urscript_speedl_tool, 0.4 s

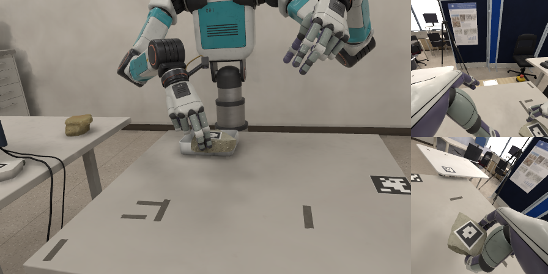R -29 260 703, 17 98 4, 22 0 -98, 61, tips 15 9 123, 23 86 123, 6 84 123, -8 28 65, -17 31 57. L 164 89 630, -57 82 3, 5 0 100, 93, tips 15 10 122, 24 -104 119, 6 -105 123, -8 -31 78, -19 -32 71. Camera 1066, -3 34 94, 100 7 0

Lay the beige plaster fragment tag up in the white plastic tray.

speedl(in_tool([0.042, -0.168, 0.013, 0.11, 0.03, -0.53]), a=5) # right
rq_move(128) # right
set_thumb([0.000, 0.000, 0.000]) # right
set_index([0.000, 0.000, 0.000]) # right
set_middle([0.000, 0.000, 0.000]) # right
set_ring([0.000, 0.000, 0.000]) # right
set_little([0.000, 0.000, 0.000]) # right
speedl(in_tool([0.000, 0.000, 0.000, 0.00, 0.00, 0.00]), a=5) # left
rq_move(1) # left
set_thumb([0.000, 0.000, 0.000]) # left
set_index([0.000, 0.000, 0.000]) # left
set_middle([0.000, 0.000, 0.000]) # left
set_ring([0.000, 0.000, 0.000]) # left
set_little([0.000, 0.000, 0.000]) # left
